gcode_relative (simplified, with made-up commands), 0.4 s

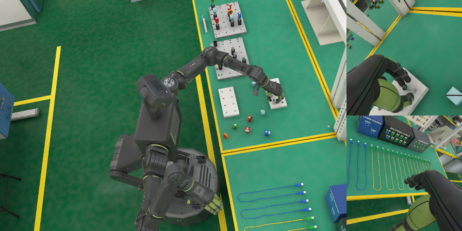R 318 -402 331, 0 0 -100, 94 -34 0, 96, tips 15 -12 123, 21 106 124, 4 106 125, -13 107 122, -28 104 102. L 594 293 52, 0 0 -100, -99 15 0, 21, tips 15 -29 124, 23 -64 126, 7 -65 125, -10 -40 66, -21 -39 59. Camera 519 -871 1750, -24 51 -83, 97 15 -19

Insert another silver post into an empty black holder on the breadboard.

T2 G91 G1 X0.0 Y0.0 Z0.0 A0.0 B0.0 C0.0 S5.8
T2 M100 (thumb) 0.1 -4.8 0.0
T2 M100 (index) 0.1 5.3 0.1
T2 M100 (middle) 0.0 5.5 0.1
